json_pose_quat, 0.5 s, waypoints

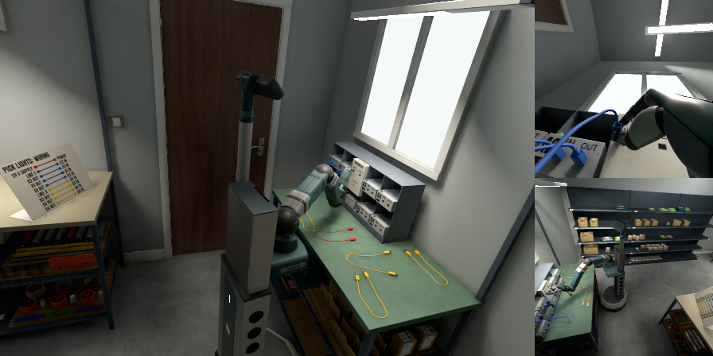R 732 387 272, 83 55 9, -2 -14 99, 2, tips 16 33 124, 16 55 126, 6 45 63. Base. Camera -506 -831 918, 44 79 -41, 89 -45 10
{"arm": {"position": [0.732, 0.387, 0.272], "rotation": [0.315, 0.351, 0.576, 0.667], "gripper": 0.002, "thumb": [0.016, 0.033, 0.124], "index": [0.016, 0.055, 0.126], "middle": [0.006, 0.045, 0.063]}, "base": [0.000, 0.000, 0.000]}

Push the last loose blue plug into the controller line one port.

{"arm": {"position": [0.728, 0.388, 0.271], "rotation": [0.312, 0.349, 0.578, 0.669], "gripper": 0.000, "thumb": [0.017, 0.051, 0.118], "index": [0.019, 0.038, 0.119]}, "base": [0.000, 0.000, -0.001]}
